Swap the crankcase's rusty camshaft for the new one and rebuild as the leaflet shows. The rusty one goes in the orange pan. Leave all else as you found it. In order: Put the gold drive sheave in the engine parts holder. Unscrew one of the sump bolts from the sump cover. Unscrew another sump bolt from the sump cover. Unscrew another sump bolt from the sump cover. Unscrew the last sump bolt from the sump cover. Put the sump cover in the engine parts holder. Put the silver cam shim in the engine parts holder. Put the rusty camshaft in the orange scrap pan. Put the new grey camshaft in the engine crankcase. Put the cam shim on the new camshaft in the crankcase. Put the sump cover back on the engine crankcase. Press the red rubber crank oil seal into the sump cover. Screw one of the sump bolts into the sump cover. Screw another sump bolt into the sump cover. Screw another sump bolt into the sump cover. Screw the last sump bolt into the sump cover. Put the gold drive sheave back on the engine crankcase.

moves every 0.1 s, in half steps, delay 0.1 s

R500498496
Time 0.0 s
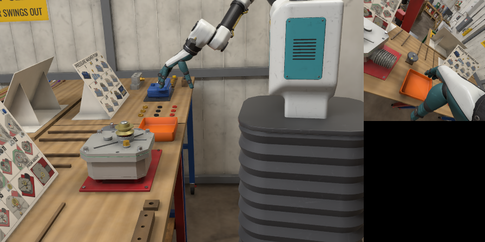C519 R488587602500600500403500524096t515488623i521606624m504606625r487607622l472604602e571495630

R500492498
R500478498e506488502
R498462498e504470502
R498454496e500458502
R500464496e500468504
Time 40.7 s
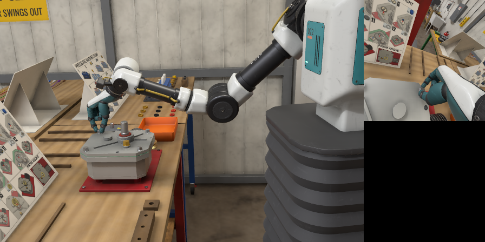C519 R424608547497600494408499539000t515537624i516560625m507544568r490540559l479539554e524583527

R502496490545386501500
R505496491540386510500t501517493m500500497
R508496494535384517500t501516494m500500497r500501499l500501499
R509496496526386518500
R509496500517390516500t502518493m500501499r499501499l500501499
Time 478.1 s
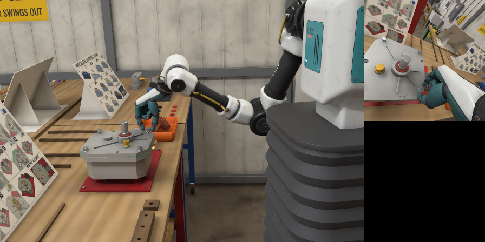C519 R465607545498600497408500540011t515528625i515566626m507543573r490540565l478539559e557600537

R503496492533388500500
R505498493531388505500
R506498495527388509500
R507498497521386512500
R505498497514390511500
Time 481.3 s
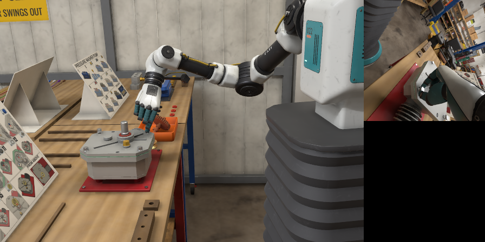C519 R465608545471596504490501400000t515537624i516559626m507544570r490540562l479540556e556576572

R501496493500598500500i503482493m500500497r500500497l500500498
R498496492496608497500
R495496494492614493500t502516494m500500497r500501497l500501498
R494496496484616490500
R495494498479620488500m500500497r500501498l500501498
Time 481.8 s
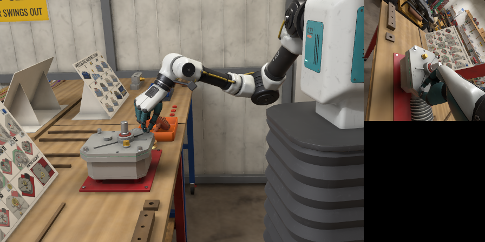C519 R465608545484597519423500437000t515537624i516559626m507544566r490541559l479540553e564584567

R496494502473620491500
R497496504469622495500
R500496504466622503500m500501498r500501499l500501499
R503496505465622510500
R506496504468622517500
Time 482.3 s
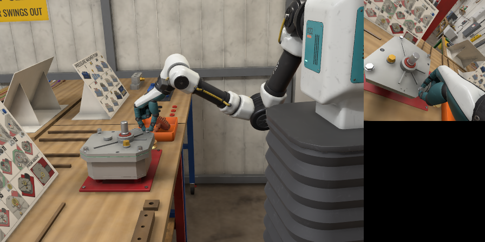C519 R465608545499600498405499531000t515536624i516558625m507545563r490542557l478542551e559598544

R507496501475624521500r499501499
R507498497482620522500
R505498496489610519500
R505496496494590514500
R502496495498568510500
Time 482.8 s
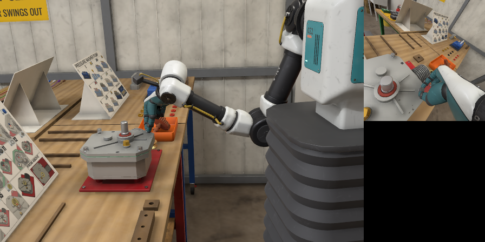C519 R465608545475596493473500596001t514536624i516558625m507545563r489543556l478542551e554602521

R503496496501540506500
R501496497501518502500
hold
R502496499
Rt505518494
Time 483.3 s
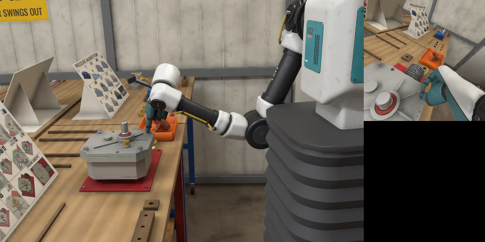C519 R465608544470596499498500600001t513536624i516558625m507545563r489543556l478542551e550601513

Rt504513496i502488496
Rt501504499i501497499
Rt500499500i500501500
R502496499500492500500t499497500i499503500
R502496499501476497500t500495500i499505500m500500501r500500501
R500498500501448493500t501494500i499506500m500500502r500498503l500500503
